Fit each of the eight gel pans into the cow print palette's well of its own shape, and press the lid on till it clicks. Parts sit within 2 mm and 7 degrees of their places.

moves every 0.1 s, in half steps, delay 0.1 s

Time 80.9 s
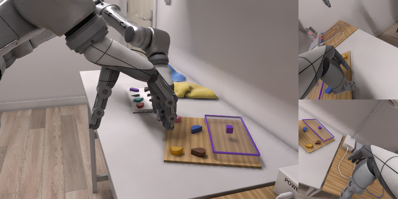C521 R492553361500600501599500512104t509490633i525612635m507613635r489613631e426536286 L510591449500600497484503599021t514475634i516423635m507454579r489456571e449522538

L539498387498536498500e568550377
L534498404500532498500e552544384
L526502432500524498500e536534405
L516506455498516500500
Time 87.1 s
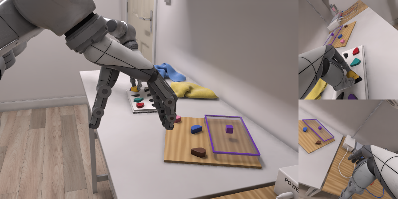C521 R492553361500600501599500512104t509490633i525612635m507613635r489613631e426537286 L491595526502600497443504582009t516467634i516432635m507452568r489454560e397525577

Lt501480494
L498498500500500500500t501480493
Lt501480493
Lt501480494i504521493
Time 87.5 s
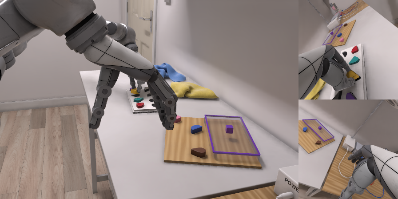C521 R492553361500600501599500513104t509490633i525612635m507613635r489613631e426536286 L491597526502600497443504582009t516467634i516432635m507452568r489454560e397526577

L498502498t501480494
L500510500500498500500t500480494
L500514500498496500500t501480493
L500514500t501479493
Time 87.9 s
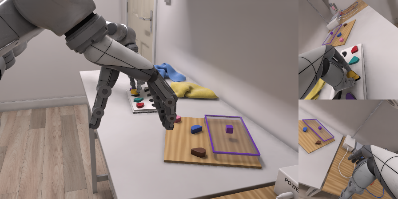C521 R492553361500600501599500512104t509490633i525612635m507613635r489613631e426536286 L491598526502600497443504582009t516468634i518433636m507452568r489454560e398526577

L498514500t501479493
L498512500t501480493
L498508500t501480493i502520492
Lt501480494
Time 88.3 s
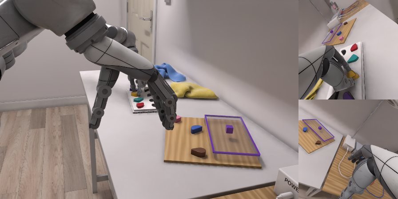C521 R492553361500600501599500512104t509490633i525612635m507613635r489613631e426536286 L492601526502600496442504581009t516467634i518433636m507452568r489454560e398527577

Lt501480494
Lt501480494
Lt501480494
Lt501490497i501510497
Lt500500501i500501500
